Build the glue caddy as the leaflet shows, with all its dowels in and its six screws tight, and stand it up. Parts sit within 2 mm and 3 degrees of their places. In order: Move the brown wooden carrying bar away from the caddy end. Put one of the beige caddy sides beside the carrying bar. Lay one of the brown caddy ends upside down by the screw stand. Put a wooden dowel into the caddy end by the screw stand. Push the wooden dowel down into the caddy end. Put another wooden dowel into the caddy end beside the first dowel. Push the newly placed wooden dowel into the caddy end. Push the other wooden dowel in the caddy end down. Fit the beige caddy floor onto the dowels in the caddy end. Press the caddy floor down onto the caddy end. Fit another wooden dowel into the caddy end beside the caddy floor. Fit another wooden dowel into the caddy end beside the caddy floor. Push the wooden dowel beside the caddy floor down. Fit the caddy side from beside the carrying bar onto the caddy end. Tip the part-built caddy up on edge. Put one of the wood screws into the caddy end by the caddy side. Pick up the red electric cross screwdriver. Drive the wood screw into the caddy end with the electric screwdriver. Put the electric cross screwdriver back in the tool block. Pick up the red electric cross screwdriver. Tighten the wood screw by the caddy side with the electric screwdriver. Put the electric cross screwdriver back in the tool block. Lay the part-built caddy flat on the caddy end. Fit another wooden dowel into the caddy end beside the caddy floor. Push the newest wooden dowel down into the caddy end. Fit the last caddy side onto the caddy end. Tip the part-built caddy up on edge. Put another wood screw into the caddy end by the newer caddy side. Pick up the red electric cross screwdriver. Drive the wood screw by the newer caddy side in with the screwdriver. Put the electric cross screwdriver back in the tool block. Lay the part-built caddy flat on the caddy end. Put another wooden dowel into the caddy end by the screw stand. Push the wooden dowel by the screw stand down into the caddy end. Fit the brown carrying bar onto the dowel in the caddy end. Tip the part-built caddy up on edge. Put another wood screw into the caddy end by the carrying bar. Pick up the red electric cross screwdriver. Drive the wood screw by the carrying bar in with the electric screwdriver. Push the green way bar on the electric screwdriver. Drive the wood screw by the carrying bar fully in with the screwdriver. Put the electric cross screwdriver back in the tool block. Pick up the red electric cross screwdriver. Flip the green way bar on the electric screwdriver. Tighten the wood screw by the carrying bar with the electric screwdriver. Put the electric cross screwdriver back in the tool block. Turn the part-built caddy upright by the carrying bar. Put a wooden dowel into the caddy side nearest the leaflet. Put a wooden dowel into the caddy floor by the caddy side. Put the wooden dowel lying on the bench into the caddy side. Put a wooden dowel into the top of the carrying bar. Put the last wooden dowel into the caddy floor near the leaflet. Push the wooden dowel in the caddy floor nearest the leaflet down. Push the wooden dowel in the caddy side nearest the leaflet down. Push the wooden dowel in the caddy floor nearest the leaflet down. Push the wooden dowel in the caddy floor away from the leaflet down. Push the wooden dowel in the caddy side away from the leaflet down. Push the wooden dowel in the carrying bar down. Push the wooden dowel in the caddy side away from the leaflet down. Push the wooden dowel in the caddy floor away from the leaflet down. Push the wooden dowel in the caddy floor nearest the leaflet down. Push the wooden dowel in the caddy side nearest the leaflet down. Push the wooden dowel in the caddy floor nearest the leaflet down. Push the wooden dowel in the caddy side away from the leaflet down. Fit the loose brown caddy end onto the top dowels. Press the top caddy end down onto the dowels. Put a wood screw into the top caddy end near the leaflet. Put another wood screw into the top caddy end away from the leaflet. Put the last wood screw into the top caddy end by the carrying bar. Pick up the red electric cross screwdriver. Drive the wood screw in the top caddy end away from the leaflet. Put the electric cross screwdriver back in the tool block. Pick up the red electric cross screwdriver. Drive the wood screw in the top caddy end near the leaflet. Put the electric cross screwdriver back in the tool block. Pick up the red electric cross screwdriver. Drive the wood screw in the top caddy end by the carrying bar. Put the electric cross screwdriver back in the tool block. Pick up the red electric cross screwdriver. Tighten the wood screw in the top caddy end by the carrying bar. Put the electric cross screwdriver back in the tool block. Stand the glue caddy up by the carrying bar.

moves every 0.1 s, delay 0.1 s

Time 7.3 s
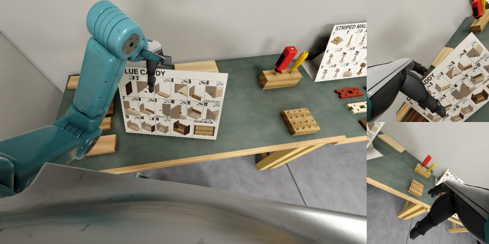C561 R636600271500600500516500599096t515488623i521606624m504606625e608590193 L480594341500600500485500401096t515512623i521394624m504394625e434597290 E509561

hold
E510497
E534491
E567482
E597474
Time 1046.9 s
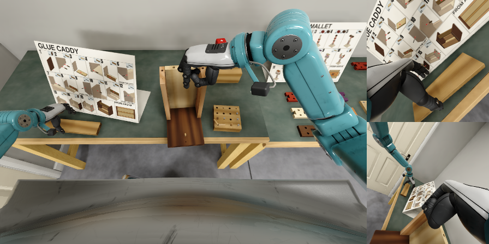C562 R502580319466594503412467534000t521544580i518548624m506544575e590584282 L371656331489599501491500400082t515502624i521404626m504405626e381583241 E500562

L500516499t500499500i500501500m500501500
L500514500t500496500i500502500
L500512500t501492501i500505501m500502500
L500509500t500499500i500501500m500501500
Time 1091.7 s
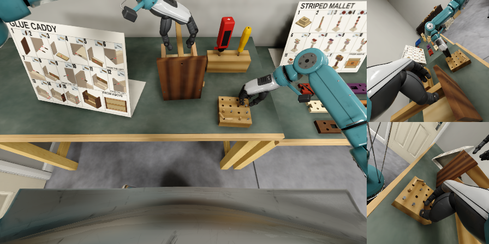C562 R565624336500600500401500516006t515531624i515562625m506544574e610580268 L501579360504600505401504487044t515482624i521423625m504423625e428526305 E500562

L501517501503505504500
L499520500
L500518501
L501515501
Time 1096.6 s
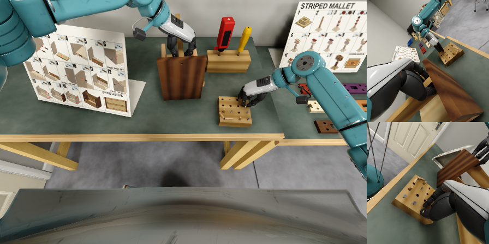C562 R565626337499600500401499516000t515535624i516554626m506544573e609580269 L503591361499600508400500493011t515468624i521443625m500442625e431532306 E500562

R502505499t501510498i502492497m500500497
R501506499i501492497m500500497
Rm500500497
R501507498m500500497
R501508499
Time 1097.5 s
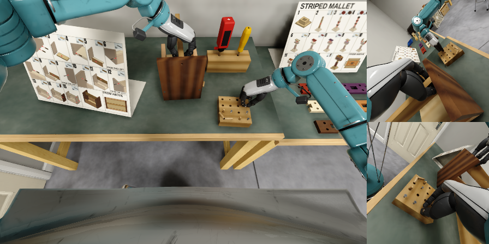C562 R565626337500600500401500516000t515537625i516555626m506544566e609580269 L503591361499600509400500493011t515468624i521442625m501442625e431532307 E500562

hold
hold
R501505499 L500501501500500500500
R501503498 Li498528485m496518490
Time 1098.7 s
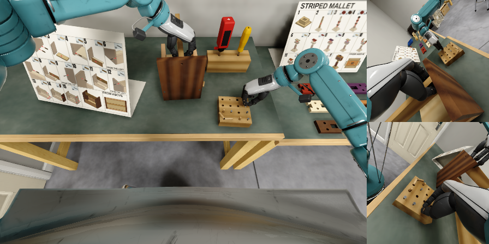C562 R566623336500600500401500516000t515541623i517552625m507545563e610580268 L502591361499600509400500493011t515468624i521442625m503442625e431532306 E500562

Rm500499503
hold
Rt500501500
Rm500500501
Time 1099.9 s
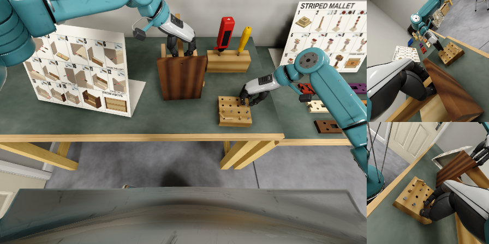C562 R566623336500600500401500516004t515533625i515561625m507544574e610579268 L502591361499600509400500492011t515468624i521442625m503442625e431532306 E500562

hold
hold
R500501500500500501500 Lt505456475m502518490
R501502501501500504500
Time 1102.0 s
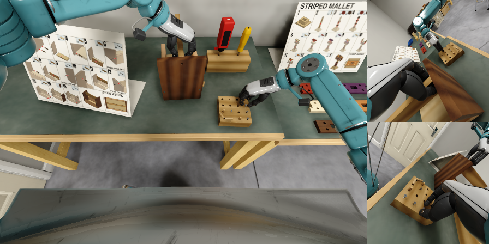C562 R565626337490600502402490516004t517533624i515561625m507544574e609581267 L503591361499600509400500492011t516468624i521442625m507442625e431532307 E500562

R500507500500500501500
hold
Rt496498501
Lt506456475i498527485
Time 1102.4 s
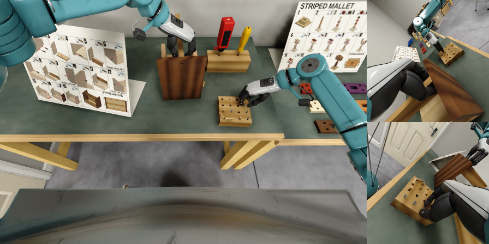C562 R565626337490599502402490516004t517533624i515561625m507544574e609581267 L503591361499600509400500492011t516468624i521442625m507442625e431532307 E500562

Rt497499501i500499501
Rt498503500i500497500
Rt499504500i501496500
Ri501494500
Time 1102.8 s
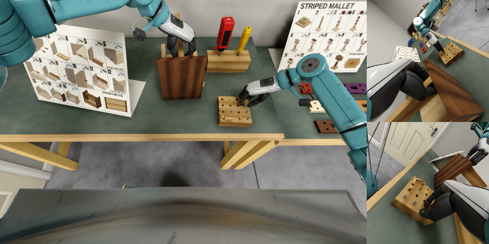C562 R566626337490599502402490516002t517534624i516559625m507544574e609581267 L503591361499600509400500492011t516468624i521442625m507442625e431532307 E500562

Rt498504500
Rt498504500i500495500
Rt498501500i500498500
Rt499505498i501495498m500500499
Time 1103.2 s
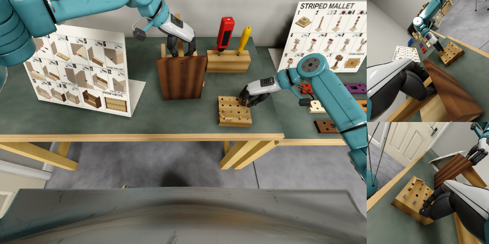C562 R566626337490599502402490516000t517535625i516555626m507544574e609581267 L502591361499600509400500492011t516468624i521442625m507442625e431532307 E500562

Rt499508497i502492497m500500497
Lt507455475i498527486m498520489
Rt499509498m500500497
Rm500500497
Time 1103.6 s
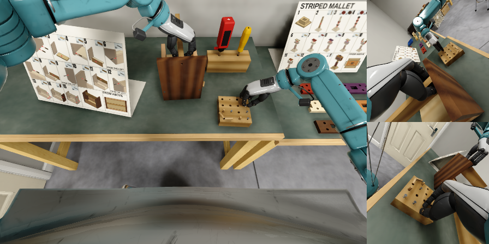C562 R566626337490599502402490516000t517536624i517554626m507544571e609581267 L503591361499600509400500493011t515468624i521442625m504442625e431532307 E500562

Rm500500497 Lm501518490
R499508500i500492497m500500497
R499509500
Rm500500497
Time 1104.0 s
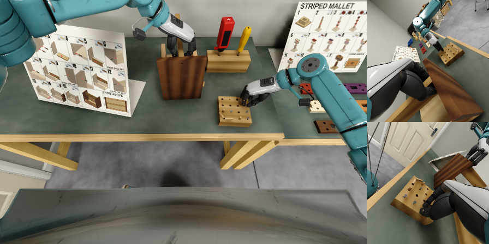C562 R566626337490599502402490516000t517536624i516554625m507544567e609581267 L502591361499600509400500493011t516468624i521442625m506442625e431532307 E500562

hold
Rm500500497
hold
Lm499519489
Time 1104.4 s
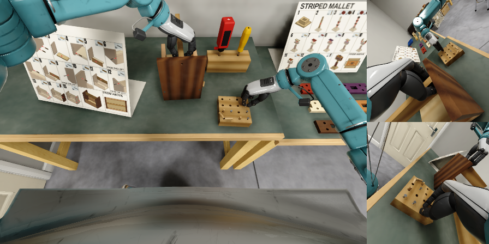C562 R566626337490599502402490516000t517536624i516554625m507544565e609581267 L503591361499600509400500493011t516468624i521442625m506442625e431532307 E500562

Rm500501498
hold
Lm498520488
hold
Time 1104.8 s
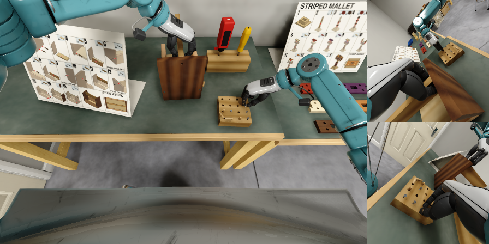C562 R566626337490599502402490516000t517536624i516554625m507545563e609581267 L502591361499600509400500492011t516468624i521442625m507442625e431532307 E500562

hold
Lm500519490
hold
Rt499506498i501494498 Lm501518490
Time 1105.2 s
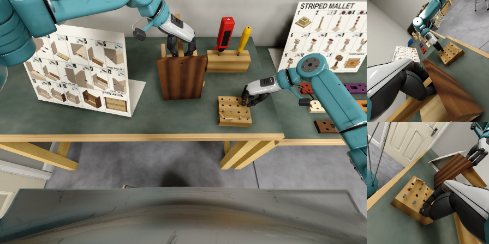C562 R566626337490599502402490516000t517536624i516554625m507545562e609581267 L503591361499600509400500493011t515468624i521442625m503442625e431532307 E500562

R499508500t500502499i501498499 Lm502517491
R499506500499500500500t500499500i500501500
R499506499499500497500t500499500i500501500 Lm503516492
R498506499499500494500t500498500i500501500
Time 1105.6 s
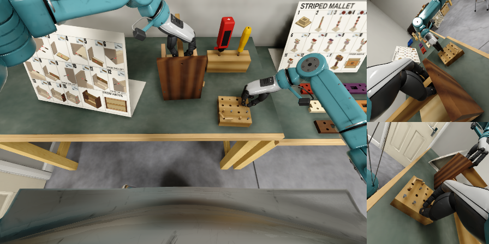C562 R565626337492600501402492516000t517535624i516556626m507545562e609581268 L503591361499600509400500493011t515468624i521442625m501442625e431532307 E500562

R498506499499500493500t500497500i499502499
R499506498499500494500t500496501i499502500
R500506498t500496501i499503500
Rt501496501
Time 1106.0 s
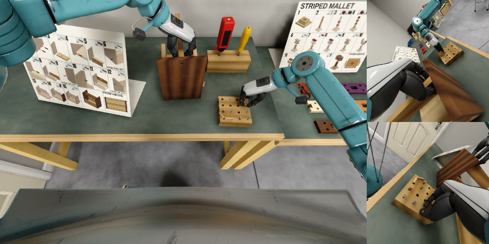C562 R565626337500600501401499516001t517534624i516556625m507545562e609581269 L503591361499600509400500493011t515468624i521442625m501442625e431532306 E500562

Rt501496501
Rt501495501i499503501
Rt499497501i500501501m500499512
Rt498498501i500498501
Ri500497501
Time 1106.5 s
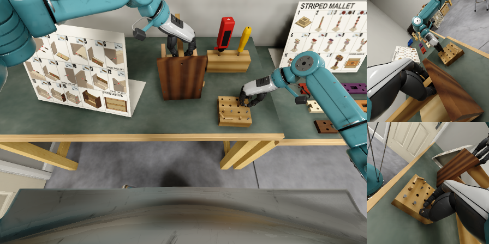C562 R565626337500600501401499516001t517533624i516556625m507543572e609581269 L503591361499600509400500493011t515468624i521442625m501442625e431532306 E500562

Ri500496500
Rt499503499i500498499 Lt506456475
Rt500507498i501495498m500500498
Rt500510497i502492497m500500497
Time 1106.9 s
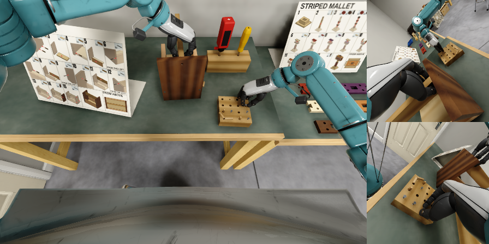C562 R565626337499600501401499516000t516534624i516554626m507544574e609581269 L503591361499600509400500493011t515468624i521442625m501442625e431532306 E500562

Ri501491497m500500497
Rt500510497i501491496m500500497
R501507499t501510497m500500497
R501508499m500500497
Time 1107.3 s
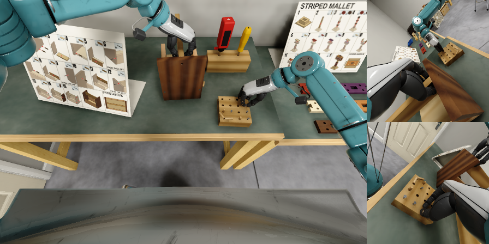C562 R565626337499600501401499516000t515535624i516553625m507544570e609581269 L503591361499600509400500493011t515468624i521442625m501442625e431532306 E500562

R501508499m500500497 Lt506456475m504517491
hold
Rm500500497
hold
Rm500500497
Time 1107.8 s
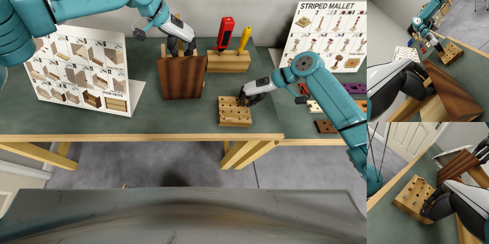C562 R565626337499600501401499516000t516535624i516553625m507544567e609581269 L503591361499600509400500493011t515468624i521442625m500442625e431532307 E500562

hold
hold
Rm500501499
hold
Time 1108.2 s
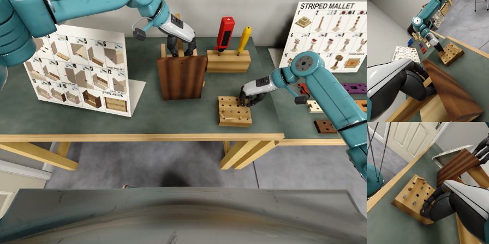C562 R565626337500600501401499516000t516535624i516553625m507544564e609581269 L503591361499600509400500493011t515468624i521442625m500442625e431532307 E500562

R501507499 Lt505456475m505518490
R501506499
R501505499
R500504499
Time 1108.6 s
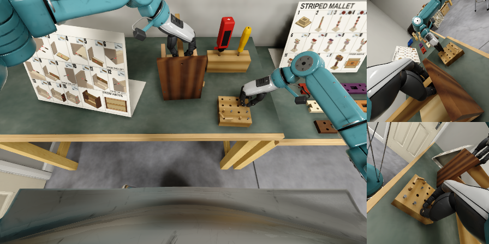C562 R565626337500600501401500516000t515535624i516553625m507545563e609581269 L503591361499600509400500493011t515468624i521442625m502442625e431532307 E500562

R500503500
R500502500
R500501500
R500500500
